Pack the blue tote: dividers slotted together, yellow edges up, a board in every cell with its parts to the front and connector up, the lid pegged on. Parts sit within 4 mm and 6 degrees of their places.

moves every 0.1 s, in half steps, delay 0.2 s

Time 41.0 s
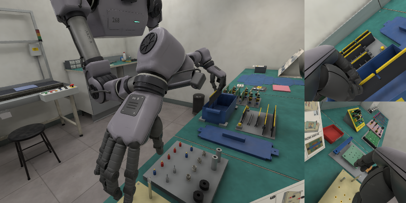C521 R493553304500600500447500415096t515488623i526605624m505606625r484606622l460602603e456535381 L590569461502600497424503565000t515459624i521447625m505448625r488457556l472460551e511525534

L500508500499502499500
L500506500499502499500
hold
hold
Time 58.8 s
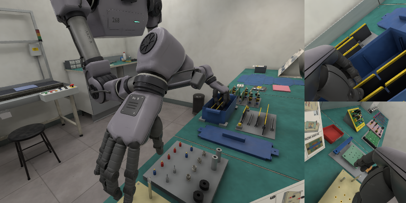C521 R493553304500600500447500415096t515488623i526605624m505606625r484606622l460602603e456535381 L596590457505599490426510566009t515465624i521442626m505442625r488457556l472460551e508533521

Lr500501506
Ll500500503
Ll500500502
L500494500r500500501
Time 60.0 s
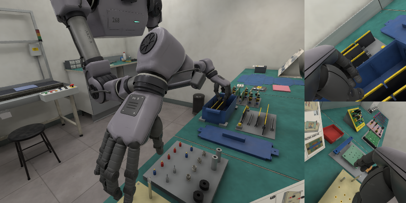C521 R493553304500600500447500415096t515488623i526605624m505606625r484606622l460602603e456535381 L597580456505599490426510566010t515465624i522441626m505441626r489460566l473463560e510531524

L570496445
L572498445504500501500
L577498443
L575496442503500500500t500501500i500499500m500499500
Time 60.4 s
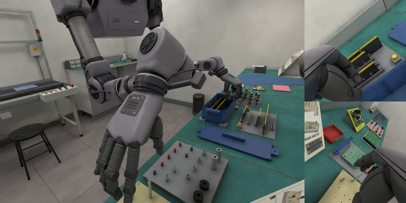C521 R493553304500600500447500415096t515488623i526605624m505606625r484606622l460602603e456535381 L609578447505600492426509566010t515465624i522441626m505441626r489460566l473463560e519534513

L569500442503498500500
L571500440506498500500
L574498440
L574500443
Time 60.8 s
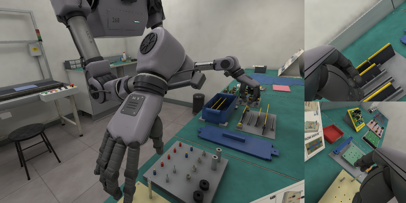C521 R493553304500600500447500415096t515488623i526605624m505606625r484606622l460602603e456535382 L624578435504600494425507566011t515466624i522440626m505440626r489460566l473463560e531534494

L568508452503500500500
L549518466
L524532481
L506536494
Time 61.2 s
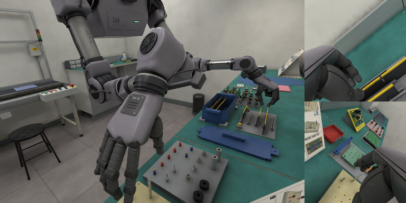C521 R493553304500600500447500415096t515488623i526605624m505606625r484606622l460602603e456535381 L638579424503600496425505566012t515466625i522440626m505440626r489460566l473463560e544528476

L497530500
L499516501
hold
hold
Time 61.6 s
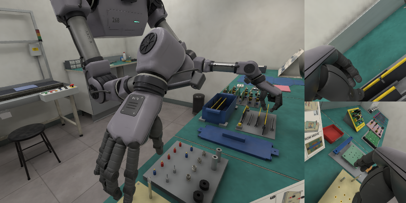C521 R493553304500600500447500415096t515488623i526605624m505606625r484606622l460602603e456535381 L640585422503600496425505566012t515466625i522440626m505440626r489460566l473463560e547525471

L500500500
hold
L500502500
L500506500
L500512500
L497518500
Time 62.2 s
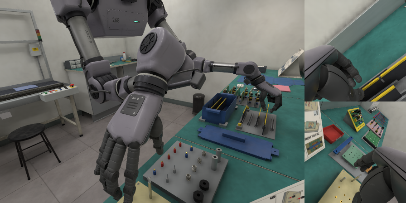C521 R493553304500600500447500415096t515488623i526605624m505606625r484606622l460602603e456535381 L640585423504600496425505566012t515466625i522440626m505440626r489460566l473463560e547525471

L497518500501500499500
L499514501
L500508500
L500504500
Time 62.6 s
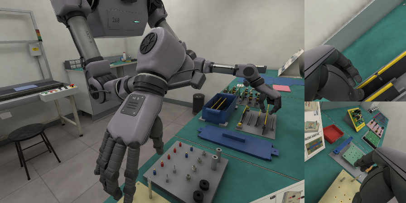C521 R493553304500600500447500415096t515488623i526605624m505606625r484606622l460602603e456535381 L640588423504600497425505566012t515466625i522440626m505440626r489460566l473463560e547525471

hold
hold
Lt500496500i500505500m500504500
Lt500494500i499506500m500506500
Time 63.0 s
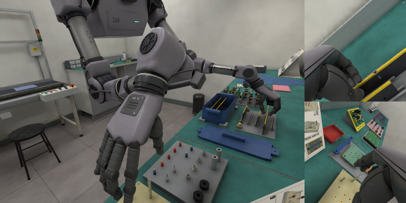C521 R493553304500600500447500415096t515488623i526605624m505606625r484606622l460602603e456535381 L640590423504600497425505566012t515466625i522440626m505440626r489460566l473463560e547525470

Li499507500
Lt500495500i499506499m500506499
Li500504499m500502499
Lt502486495i499508497m500506497r500500499l500500499
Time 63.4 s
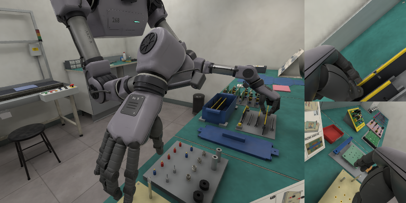C521 R493553304500600500447500415096t515488623i526605624m505606625r484606622l460602603e456535381 L640590423504600497425505566002t515462625i521445626m505445626r489460566l473463560e547525470

Lt504473487i499514494m500511493r500500497l500500497
Lt505464480i498519491m500516490
Lt505466481r500500497
L500498500i498520491m500517491r500500497l500500498
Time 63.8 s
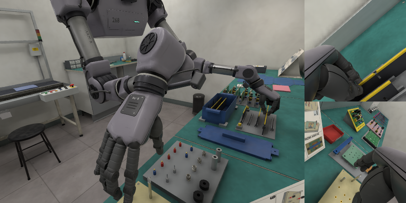C521 R493553304500600500447500415096t515488623i526605624m505606625r484606622l460602603e456535381 L640590423504600497425505566000t515459624i521447626m505447625r489460564l473463558e547525470

L501494499i498520490l500500498
L501488499r500500497l500500498
L501482499r500499497l500500498
L500478500
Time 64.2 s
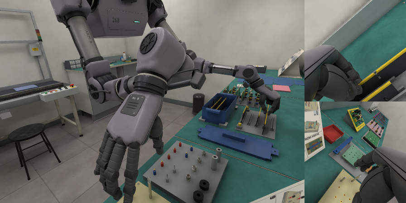C521 R493553304500600500447500415096t515488623i526605624m505606625r484606622l460602603e456535381 L640589423504600497425505566000t514459624i521447626m505448625r489460561l473463555e547525470

L499476501r500499498l500499498
L500466500
L501456501
L501446501r500499499l500499499
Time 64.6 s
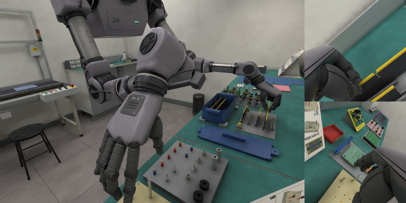C521 R493553304500600500447500415096t515488623i526605624m505606625r484606622l460602603e456535381 L640584423504600497425505566000t514459624i521447626m505448625r488459558l473462553e547525471

L500442503
L497444503
L494448503r500499499l500499499
L486456509
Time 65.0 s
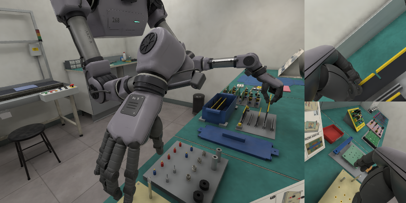C521 R493553304500600500447500415096t515488623i526605624m505606625r484606622l460602603e456535381 L640573423504600497425505566000t514459624i521447626m505448625r488458556l473461552e546526473

L471472522499500501500
L454488536497500500500
L444502546
L440506548499500499500
